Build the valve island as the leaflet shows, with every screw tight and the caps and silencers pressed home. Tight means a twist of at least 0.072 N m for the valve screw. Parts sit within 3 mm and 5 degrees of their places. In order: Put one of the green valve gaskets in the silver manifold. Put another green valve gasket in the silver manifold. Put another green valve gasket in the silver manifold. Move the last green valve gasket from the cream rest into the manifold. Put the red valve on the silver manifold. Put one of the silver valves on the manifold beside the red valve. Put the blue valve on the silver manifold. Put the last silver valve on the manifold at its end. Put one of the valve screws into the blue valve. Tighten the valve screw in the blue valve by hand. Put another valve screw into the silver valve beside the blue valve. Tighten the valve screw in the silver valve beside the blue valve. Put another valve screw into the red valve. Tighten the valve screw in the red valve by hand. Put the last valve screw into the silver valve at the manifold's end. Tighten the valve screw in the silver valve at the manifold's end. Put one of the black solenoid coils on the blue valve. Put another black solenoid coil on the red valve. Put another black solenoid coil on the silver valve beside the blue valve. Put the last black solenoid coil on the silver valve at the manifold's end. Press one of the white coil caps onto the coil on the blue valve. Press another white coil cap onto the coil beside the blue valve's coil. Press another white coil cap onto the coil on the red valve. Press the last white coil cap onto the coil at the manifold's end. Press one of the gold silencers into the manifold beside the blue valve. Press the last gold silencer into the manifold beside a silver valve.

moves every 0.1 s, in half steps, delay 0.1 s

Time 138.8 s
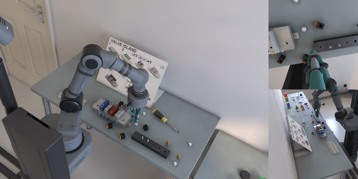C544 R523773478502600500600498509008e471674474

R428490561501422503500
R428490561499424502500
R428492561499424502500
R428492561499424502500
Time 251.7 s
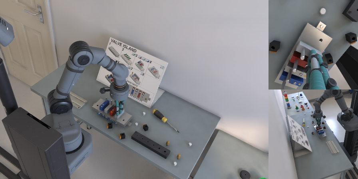C544 R501786499501600500559499419007e458676482

R500500500500602500500
R500500500501604498500
R500500500501604498500
R500500500500604500500
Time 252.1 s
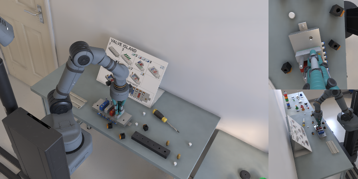C544 R501786499501600500485500401007e458676482

R501500498500602500500
R501498498500598500500
R500500500500482500500
hold
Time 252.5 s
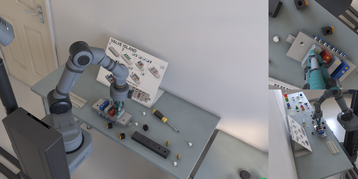C544 R501786499500600500422500437007e458676482

hold
hold
hold
R500500500500548500500
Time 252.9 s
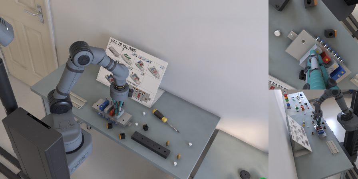C544 R501786499501600500440500420007e458676482

R500500500500594500500
R500500500500610500500
R500500500500610500500
R500500500499610497500
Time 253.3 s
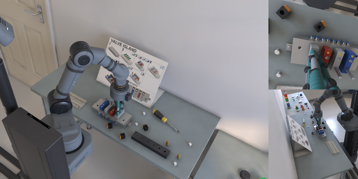C544 R501786499500600500404500473008e458676482

R500500500498604499500
R500500500500566500500
hold
R500500500500504500500
